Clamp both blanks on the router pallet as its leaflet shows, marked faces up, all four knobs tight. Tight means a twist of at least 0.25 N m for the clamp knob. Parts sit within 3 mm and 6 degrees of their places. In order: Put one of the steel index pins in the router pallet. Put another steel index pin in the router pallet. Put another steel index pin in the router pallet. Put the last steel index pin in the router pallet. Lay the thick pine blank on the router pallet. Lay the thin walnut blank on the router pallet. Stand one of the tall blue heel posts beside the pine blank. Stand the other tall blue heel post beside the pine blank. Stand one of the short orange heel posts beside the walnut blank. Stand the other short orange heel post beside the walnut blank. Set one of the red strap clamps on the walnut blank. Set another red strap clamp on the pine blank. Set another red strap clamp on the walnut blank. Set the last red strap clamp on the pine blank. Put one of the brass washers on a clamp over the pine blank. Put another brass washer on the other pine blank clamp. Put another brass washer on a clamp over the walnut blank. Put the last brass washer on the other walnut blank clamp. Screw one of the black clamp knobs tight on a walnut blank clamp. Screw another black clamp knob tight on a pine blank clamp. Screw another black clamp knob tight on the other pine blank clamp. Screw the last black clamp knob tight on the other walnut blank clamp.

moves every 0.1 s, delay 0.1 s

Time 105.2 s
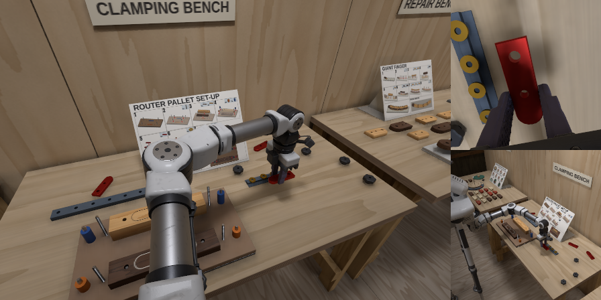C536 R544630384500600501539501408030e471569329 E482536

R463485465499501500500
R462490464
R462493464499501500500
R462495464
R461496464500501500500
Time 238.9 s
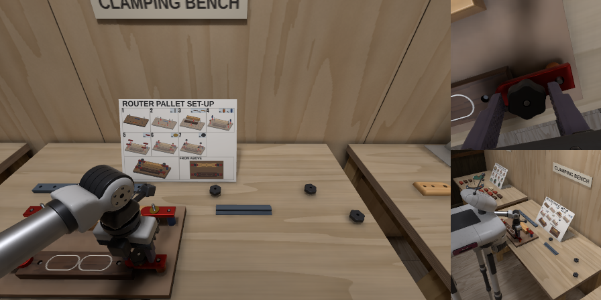C537 R451629312500600500600500500050e414561230 E500537

R500500500501446499500
R500500500500447499500
R500500500500447500500
R500500501500446500500e503491502
R500499500500446500500e497509499
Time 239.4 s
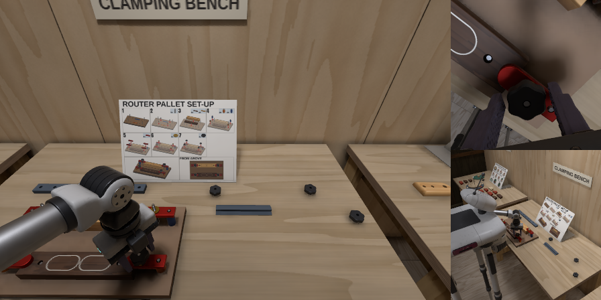C537 R451629312500600500553500585050e416554230 E500537

R500499500501446500500e497510499
R500500500500459500500
R500500500500480500500
hold
hold
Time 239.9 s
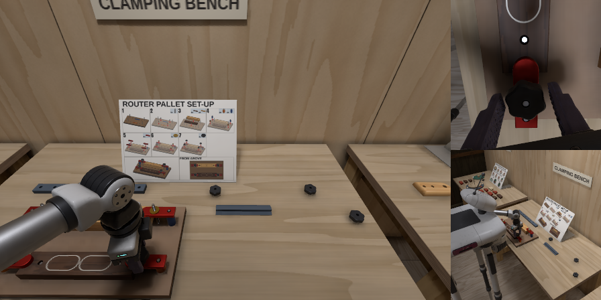C537 R451629312500600500477500597050e416555230 E500537

R500500500500500500460
R500500500500500500460
R500501500500500500460
R500500500500500500460
R500500500500500500490
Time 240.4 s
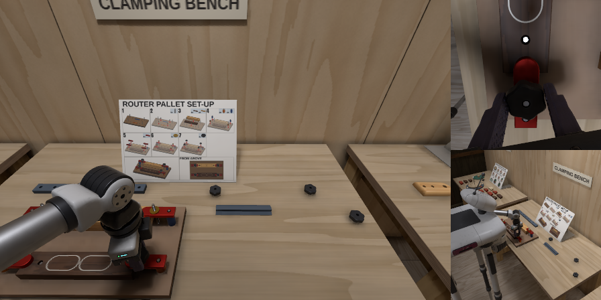C537 R451629312500600500477500597040e416555230 E500537

R500500500500501500490
R500500500500504500490
R500500500500522500500
R500500500500542500500
R500500500500552500500
R500500500500554500500
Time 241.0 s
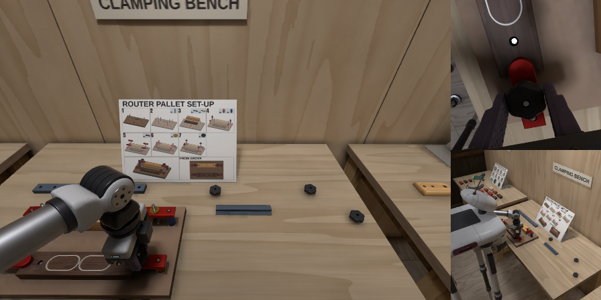C537 R451629312500600500510500600040e415558230 E500537

R500500500500554501500e496517501
R500500500500554501500
R500500499499554501500
R500500499499553501500
R500500499500553501500
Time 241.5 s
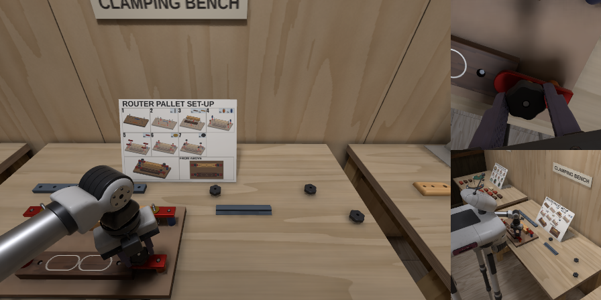C537 R451629313501600500590499544040e413566230 E500537

R500500499500554501500
R499500499500554501500
R499500499500554502500
R499500499500554502500
R499500499500554502500e498513501
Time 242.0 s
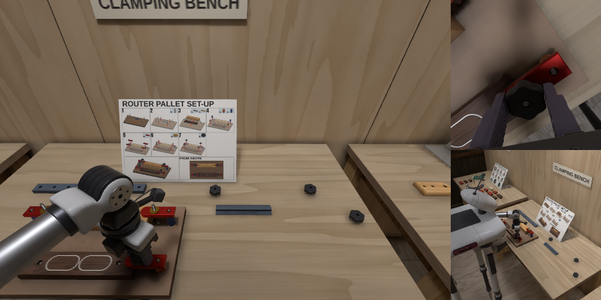C537 R451629313501600500580499440040e412573230 E500537

R499500499500553502500
R499500499500553501500
R499500500501554501500
R499500500501554501500
R499500500501554501500
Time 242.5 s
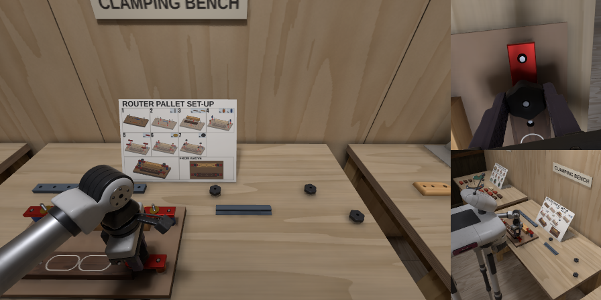C537 R452629312501600499502499400040e411578231 E500537

R499500500501554501500
R499500500501554501500
R499500500501553501500
R499500500501553501500
R499500500501554500500
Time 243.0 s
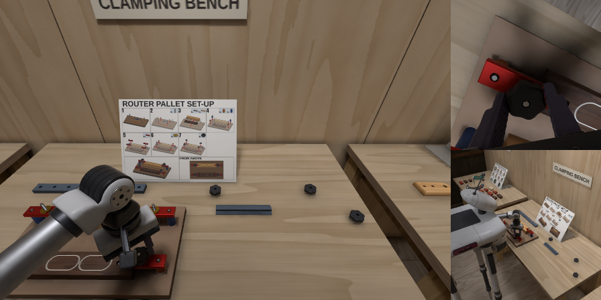C537 R451629312500600500412500453040e411583232 E500537

R499500500500554500500
R499500500500550501500
R499500500500531500500
R499500500500511500500
hold
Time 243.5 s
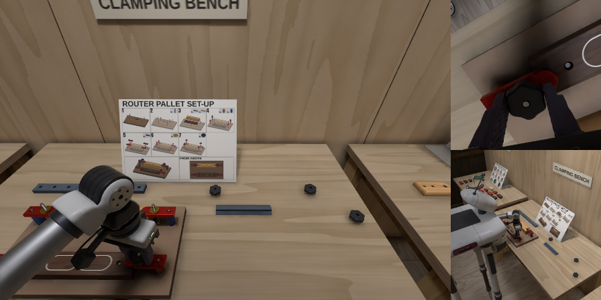C537 R451629312500600500404500528040e411585232 E500537

hold
R500500500500500500514
R500500500500500500510
hold
hold
R500500500500496500500
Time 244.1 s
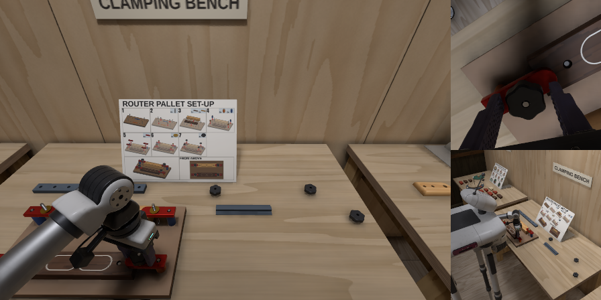C537 R451629312500600500405500530050e411585232 E500537

R500500500500478500500e501479497
R500500500500458500500
R500499500501448500500
R500499501501446500500
R500500500500446500500
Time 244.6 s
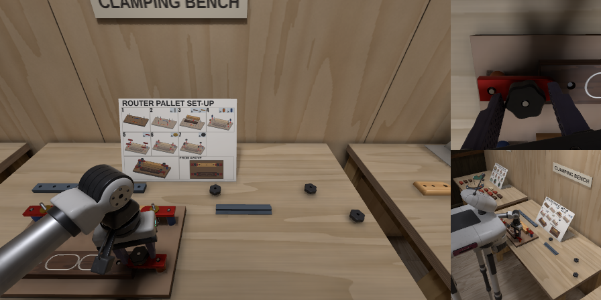C537 R451628312500600500405500468050e412578231 E500537

R500500500500446499500
R500500500500446499500
R500500500500447500500
R500500500500447500500
R500500500501446499500
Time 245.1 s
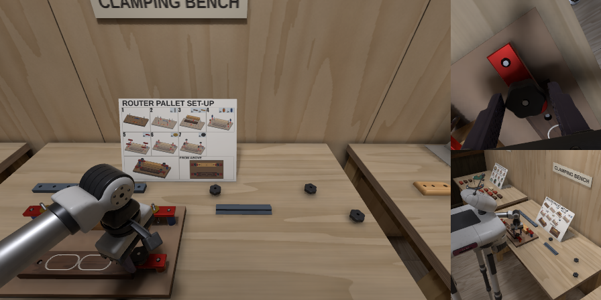C537 R451628313500600500486499401050e412570231 E500537

R500500500501446499500
R500500500500447500500
R500500500500447500500
R500500500501446500500e502490499
R500500500501446500500e501495500
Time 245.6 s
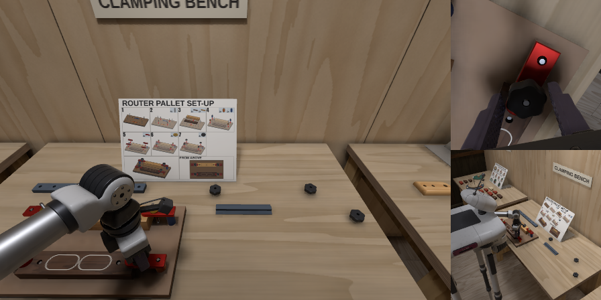C537 R451629312500600500576500435050e414564230 E500537

R500500500500447499500e500498500
R500500500500447499500
R500500500500446500500
R500500500500446500500
R500500500501446500500
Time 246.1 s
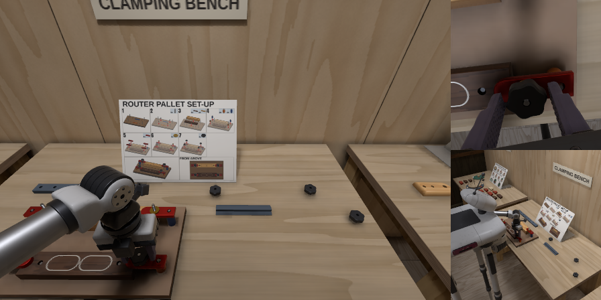C537 R451629312500600500598500520050e414561230 E500537

R500500500501446500500
R500500500500447499500
R500500500500447499500e502495500
R500499500500446500500e500501501
R500499500500446500500e497509500
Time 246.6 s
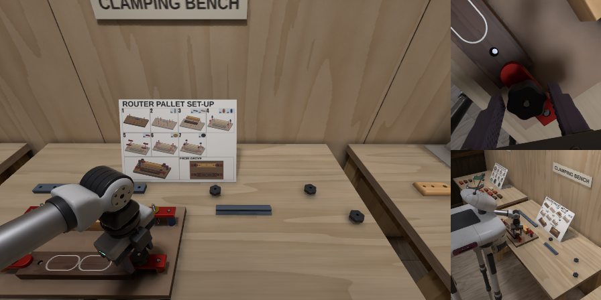C537 R451629312500600500535500594050e416554230 E500537

R500500500500450500500
R500501500500469500500
R500500500500489500500e500500500
hold
hold
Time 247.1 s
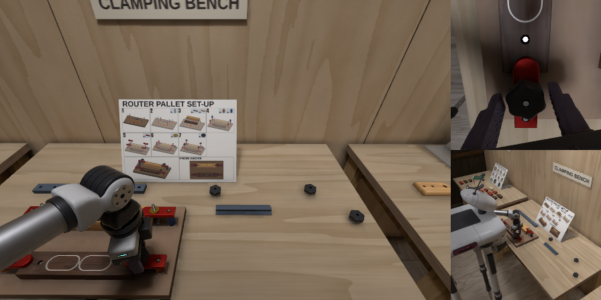C537 R451629312500600500477500597050e416555230 E500537

R500500500500501500460
R500500500500500500460
R500500500500500500460
hold
hold
R500500500500500500460
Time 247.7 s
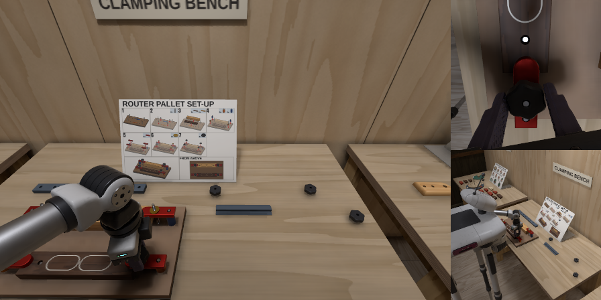C537 R451629312500600500478500598040e416555230 E500537

R500500500500503500500
R500500500500521500500
R500500500500541500500
R500500500500549501500
R500500500500550501500
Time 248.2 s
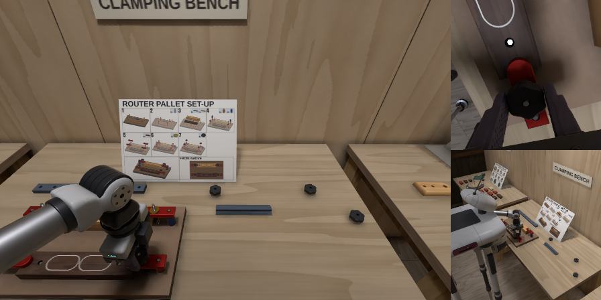C537 R451629312500600500518500598040e415558230 E500537

R500500500500551500500
R500500500500551500500
R500500500500551501500
R500500499500551501500e497515501
R500500499500551501500
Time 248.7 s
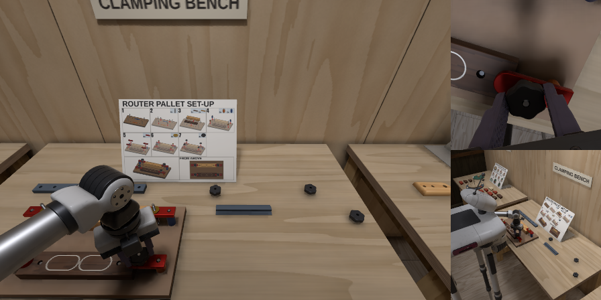C537 R451629313500600500591500542040e414565230 E500537

R500500499500551501500
R499500499500551501500
R499500499500551501500
R499500499500551501500
R499500499500551501500
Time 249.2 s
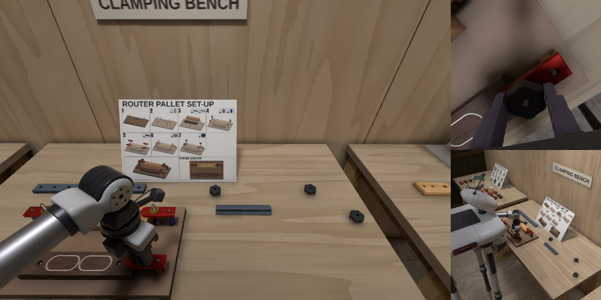C537 R451629313501600500582499442040e412573231 E500537

R499500499500551501500
R499500499500551501500
R499500499501551501500e500512502
R499500500501551501500
R499500500501551501500
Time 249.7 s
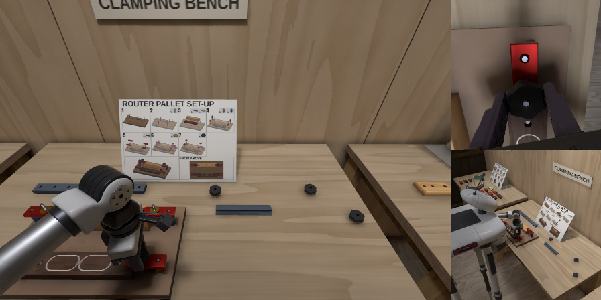C537 R452629312501600499509499400040e412577231 E500537

R499500500501551501500
R499500500501551501500
R499500500501550501500
R499500500501546501500
R499500500501542500500
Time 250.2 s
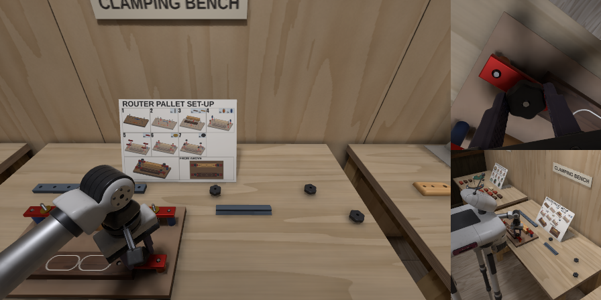C537 R452629312500600499420500440040e411582232 E500537

R499499500501535500500
R499499500500529500500
R499499500500523500500
R500499499500518500500
R500500499500513500500
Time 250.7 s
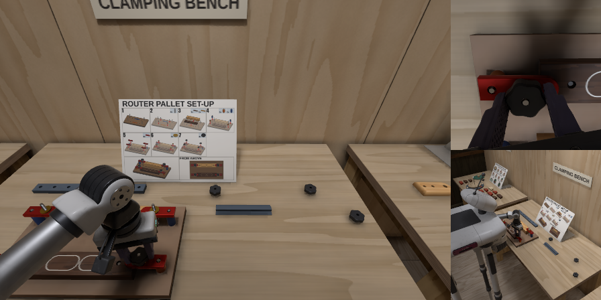C537 R451629313500600500402500481040e411583232 E500537

R499500499500510500500
hold
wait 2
R499500500500502500521
hold
hold
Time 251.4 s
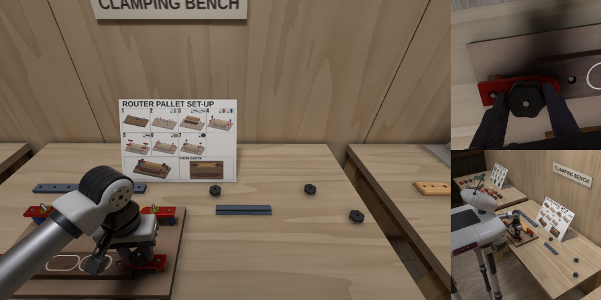C537 R451629312500600500400500492039e411584232 E500537

hold
hold
hold
hold
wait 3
R501489500
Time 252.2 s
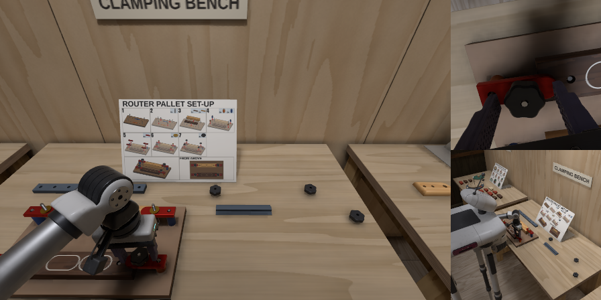C537 R451629312500600500400500493060e411584232 E500537

R503477501e501470501
R516472504500499501500e500465511
R531474508500498500500e500472525
R544485512500495500500
R550495514500492500500
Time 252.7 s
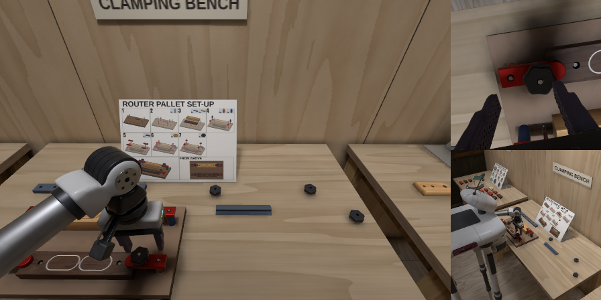C537 R460618315500600500400500491060e411570242 E500537

R553502514500488499500
R553505514500484499500
R553506514500483499500
R553505514500483499500e518490557
R553505514500482499500e522493557
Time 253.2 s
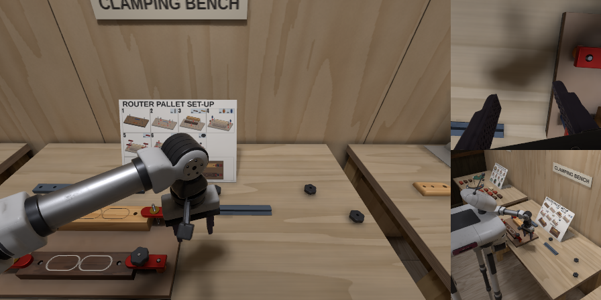C537 R489619322499600500406499465060e417562272 E500537

R553505514501482499500
R553505514501483499500
R553505514500483499500
R553505515500482499500
R553505515500482499500
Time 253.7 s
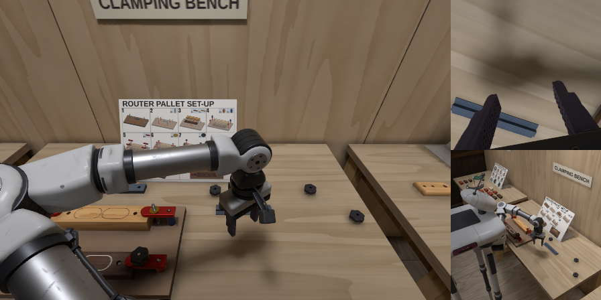C537 R517622330500600499423499437060e435556300 E500537

R553505514501483499500
R553505514501483499500
R553505514500482500500
R552505514500482500500
R552505514501483499500
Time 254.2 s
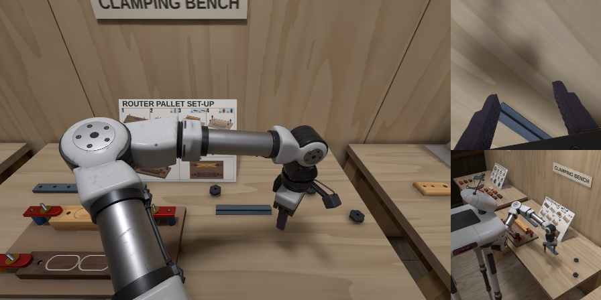C537 R543624337500600500445499417060e456553317 E500537

R552505515501483499500
R553505515500482499500
R553505514500482499500
R552505514500483499500
R552505515501485499500
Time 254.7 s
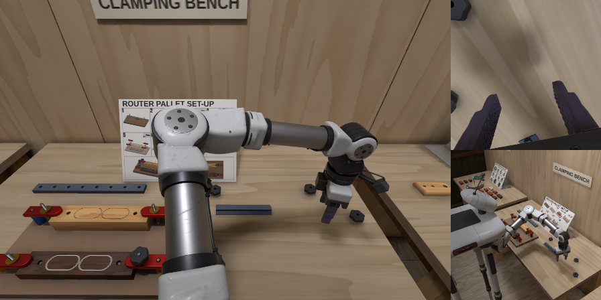C537 R572627344500600500475499403060e483554328 E500537

R551505515501488499500
R547505513500491500500
R537504511500495500500
R526503508
R513502505
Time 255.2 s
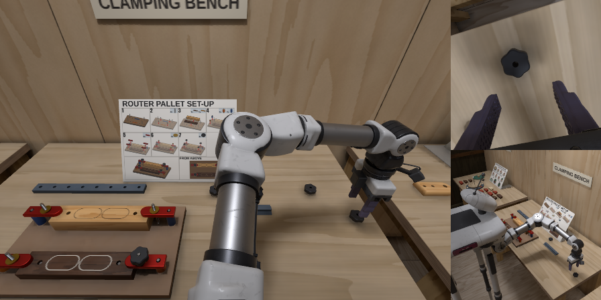C537 R597629351499600499495499400060e510559331 E500537

hold
R500500501
hold
R500501500
R501510500
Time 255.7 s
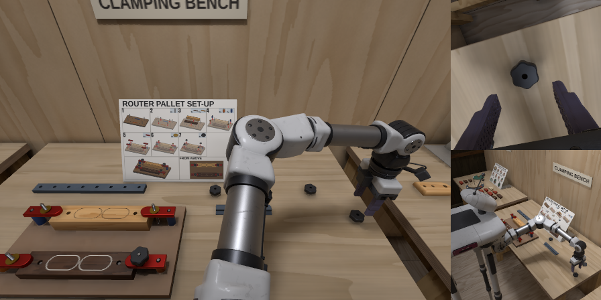C537 R601630352500600500495500400060e513560331 E500537

R502519501
R503526501
R502528501
R501525500
R500520500
